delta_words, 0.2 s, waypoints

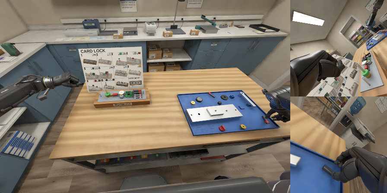R 714 507 293, 5 100 -1, 97 -5 -23, 20, tips 13 23 105, 20 56 105, 5 55 106, -8 34 56, -18 33 50. L -365 381 436, 59 73 34, -67 68 -30, 0, tips 29 -54 85, 17 -35 54, 4 -34 54, -8 -32 49, -19 -32 46. Base. Head -5 48. Camera 552, 0 74 67, 100 0 0

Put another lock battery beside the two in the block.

R left 1 down 2 away 1 close 1i500500500m500500500r500500499l500500500 L right 0 tipaway 0t500499500i500500500m500500500r500500501l500501500 B500500500
